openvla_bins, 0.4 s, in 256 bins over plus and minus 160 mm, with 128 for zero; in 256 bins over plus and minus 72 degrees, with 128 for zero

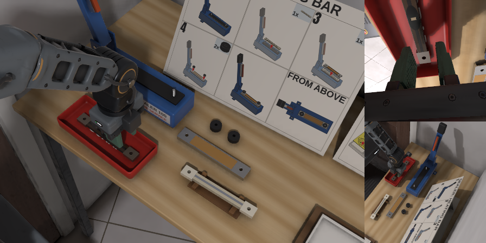R -126 23 915, -2 57 82, 63 -63 46, 30. Camera 815, 2 -58 -81

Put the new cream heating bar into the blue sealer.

189 154 104 128 127 126 81
